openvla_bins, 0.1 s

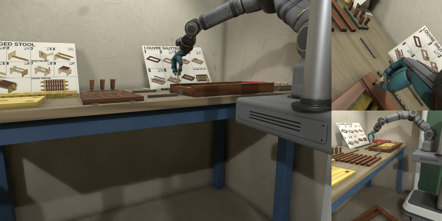R 56 -180 1041, 3 99 16, -54 -12 83, 11, tips 13 26 104, 17 50 105, 3 48 105. Base. Camera 893, -2 -99 -17

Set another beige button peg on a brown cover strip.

128 131 129 128 128 128 0 128 128 128 128 128 128 128 128 128 128 128 128
